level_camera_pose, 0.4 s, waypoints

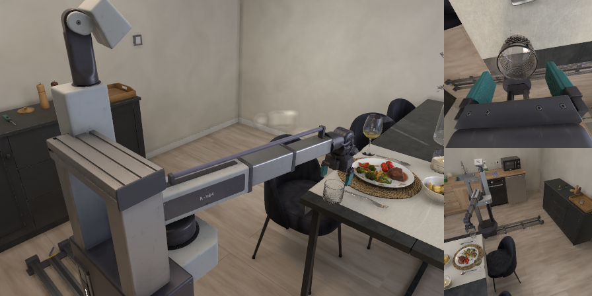R 467 722 1182, 0 100 0, 72 0 -69, 94. Base. Camera 786, 0 44 90, 100 0 0
R617680546500600500572500431094 B500500500

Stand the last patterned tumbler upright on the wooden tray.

R617698546
